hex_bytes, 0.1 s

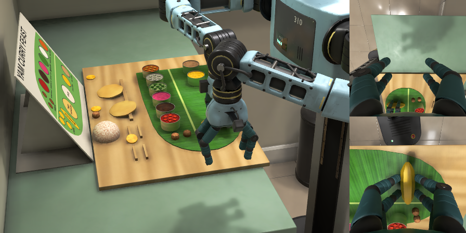R 93 806 1338, 0 100 0, 20 0 -98, 24, tips 19 -20 131, 19 20 131, -19 20 130, -19 -20 131. L 88 714 1050, 0 100 -1, -98 0 -20, 69, tips 18 43 131, 19 -43 131, -19 -43 131, -19 42 131. Base. Camera 843, -2 51 86, 100 3 0

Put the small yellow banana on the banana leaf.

800800800800800800E7A8007D980D80084081380083480D8007C681380080080080080080060B800800800800800800800800800800800800800800800
